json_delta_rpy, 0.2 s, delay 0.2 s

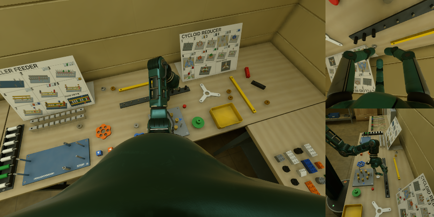R 609 -88 138, 51 -8 -86, 61 74 29, 27, tips 0 -22 152, 19 11 152, -19 11 153. Base. Camera 95 -5 792, 48 -4 -88, -8 -100 0

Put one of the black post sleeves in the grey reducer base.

{"arm": {"position": {"x": 15.8, "y": -5.0, "z": 5.1}, "rotation": {"roll": 11.4, "pitch": -2.8, "yaw": -15.5}}}
